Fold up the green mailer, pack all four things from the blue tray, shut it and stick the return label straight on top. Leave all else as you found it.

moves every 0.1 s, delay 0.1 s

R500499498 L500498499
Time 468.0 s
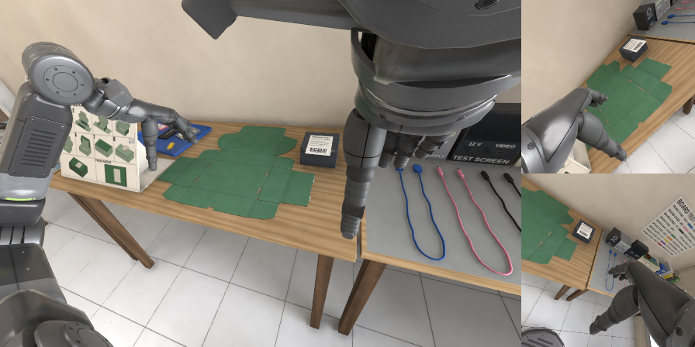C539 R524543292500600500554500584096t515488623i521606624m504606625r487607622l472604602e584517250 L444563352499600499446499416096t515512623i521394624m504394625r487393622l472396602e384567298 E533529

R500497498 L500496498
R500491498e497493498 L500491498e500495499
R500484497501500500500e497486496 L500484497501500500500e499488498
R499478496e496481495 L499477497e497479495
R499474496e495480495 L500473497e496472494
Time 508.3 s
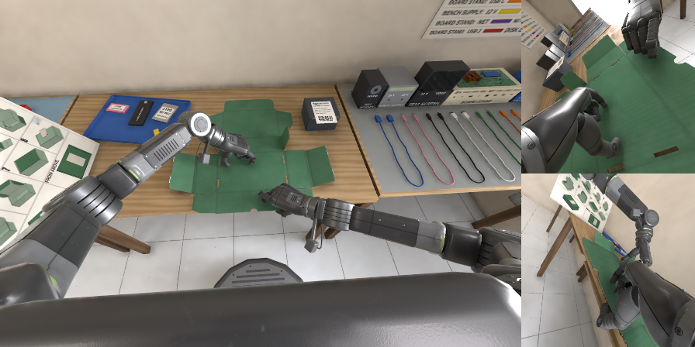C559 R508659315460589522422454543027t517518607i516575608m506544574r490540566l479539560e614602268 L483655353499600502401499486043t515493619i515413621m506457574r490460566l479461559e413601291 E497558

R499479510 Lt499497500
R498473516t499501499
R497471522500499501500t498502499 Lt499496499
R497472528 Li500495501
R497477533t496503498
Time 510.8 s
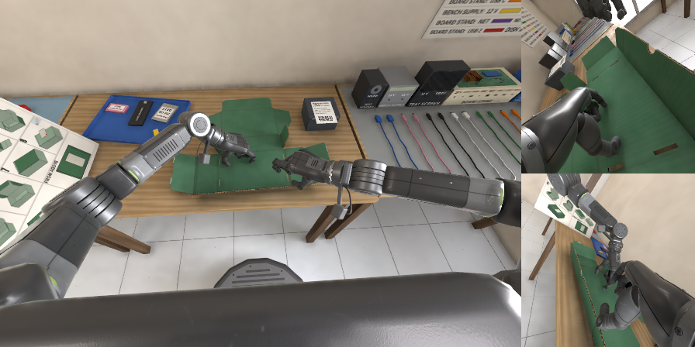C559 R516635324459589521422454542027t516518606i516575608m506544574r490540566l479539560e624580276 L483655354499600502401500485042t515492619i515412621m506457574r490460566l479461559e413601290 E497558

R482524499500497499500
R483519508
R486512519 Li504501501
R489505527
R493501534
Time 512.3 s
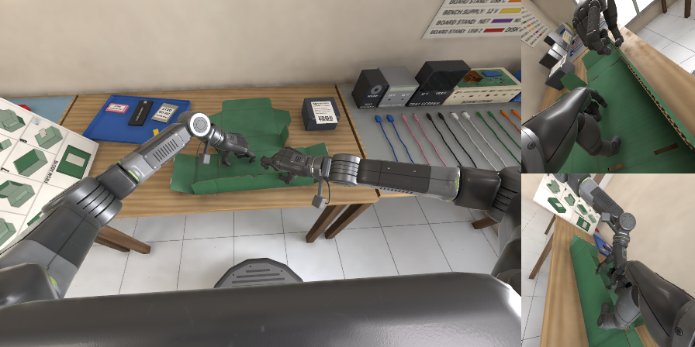C559 R512640331460589520420455540025t514519606i516575608m506544574r490540566l479539560e618582284 L483655354499600502401500484042t515491619i515412621m506457574r490460566l479461559e413601290 E497558

R527471491
R516482496t501499500
Rt502500500
Rt502500500
R499500502
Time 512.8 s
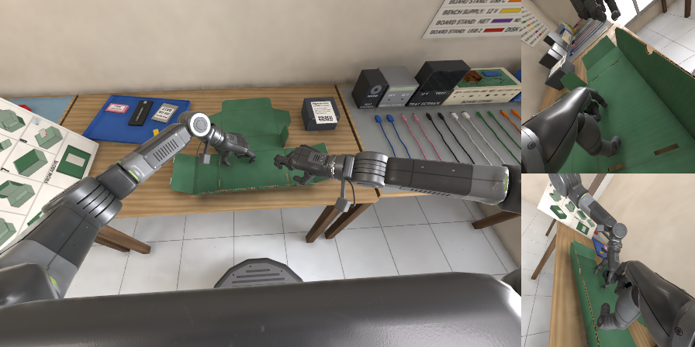C559 R519632328459589520420454540026t516519606i516575608m506544574r490540566l479539560e624573280 L483655354499600502401500484042t515491619i515412621m506457574r490460566l479461559e413601290 E497558

Li503504501
hold
Rt501498503i500503504
Rt502492512i498511513
Rt503481517i499522516
Rt499474512i500524510 Li502504502
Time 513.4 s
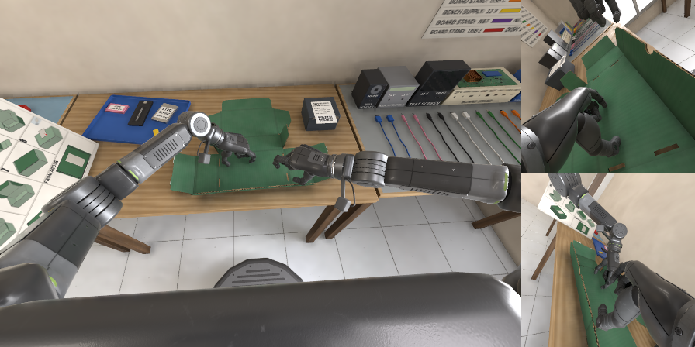C559 R519632328459589520420454540042t518509619i514589622m506544574r490540566l479539560e624573280 L483655354499600502401499484042t515491619i515412621m506457574r490460566l479461559e413601290 E497558

Rt498478504i501513503
Rt498489500i500507499
Rt498496499i500503499
Rt499499500 Lt498498500
hold
hold
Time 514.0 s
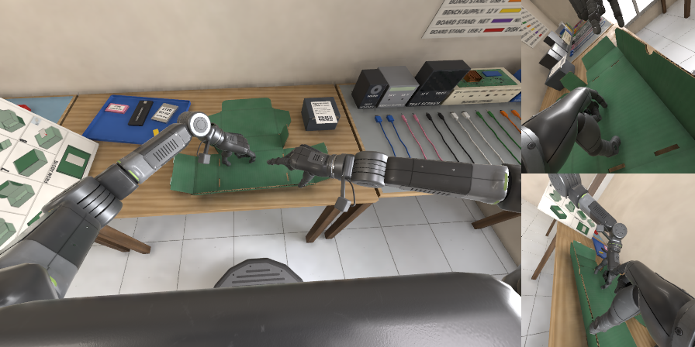C559 R519632328459589520420454540072t515488623i515606623m506544574r490540566l479539560e624573280 L483655354500600502401500485041t515491619i515413621m506457574r490460566l479461559e413601290 E497558

R513502497497499495500t500511501i500488502 L498513494
R527503492495497490500t500513501i500482502 L498508493
R535503490494497487500t500513500i500484501 L500504490
R535503488494497487500t500512500i500487500e502447506 L503501481498502503500t501502501i504503501
R534503486494497487500t500514500i500488500e498449507 L507498473t502504501
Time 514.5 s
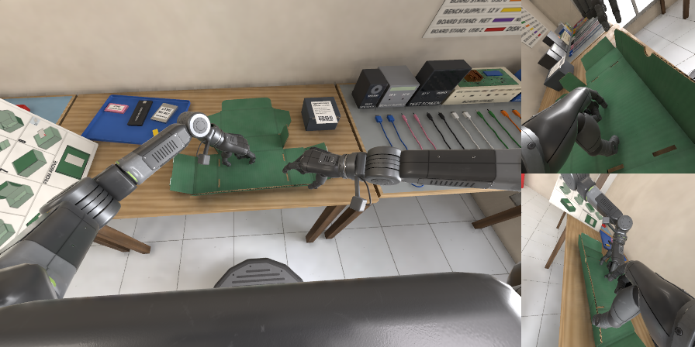C559 R531634323472595512413469539046t515504624i515586625m506544574r490540566l479539560e626555281 L484655350499600501401499485039t513490619i516414622m506457574r490460566l479461559e411601288 E497558

R533507487494497488500t500513500i500494500e496458506 L509495468499502502500e489501492
R527515489495498489500t500505500i500495500e497480503 L512492465500503501500i501500500e489501492
R520525493496498492500t500503500i500497500e499503502 L513492466i498498499e491501491
R511532496t500502500e499520503 L511499470i497497499e496503494
R505529499t500501500i500498500e499522503 L507505479e497505492
